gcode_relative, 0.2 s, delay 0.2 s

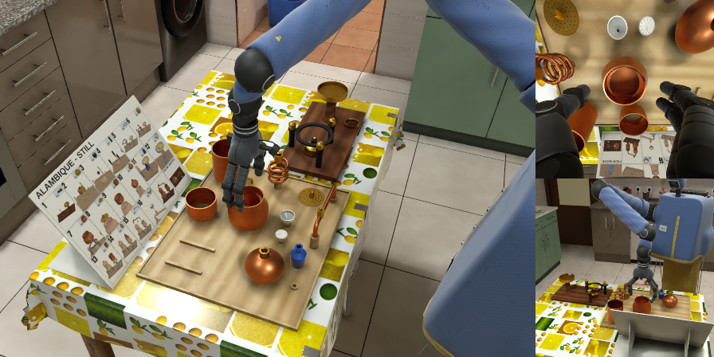R 702 130 126, 0 0 -100, -35 94 0, 115, tips 0 -70 177, 15 68 178, -15 67 178. Base. Camera -27 792 1046, 52 -53 -67, -71 -71 0

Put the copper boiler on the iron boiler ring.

G91 G1 X-0.3 Y-0.7 Z-12.1 A0.0 B0.0 C0.0 S115.4
